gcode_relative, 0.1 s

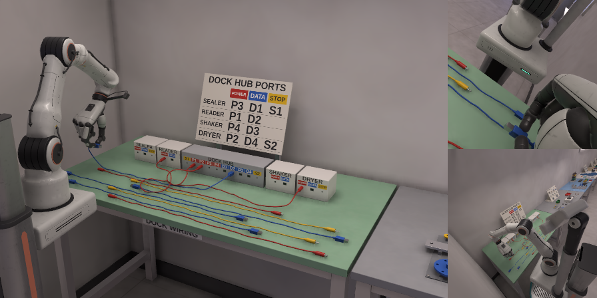R 476 105 122, -1 -1 -100, -99 10 1, 0, tips 24 51 154, 26 80 156, 9 64 89, -14 61 79, -31 59 72. Base. Camera -1118 -1146 831, 87 36 -35, 38 -92 -1

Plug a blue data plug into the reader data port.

G91 G1 X-4.7 Y-8.5 Z-15.7 A-0.3 B-0.4 C-0.7 S0.0
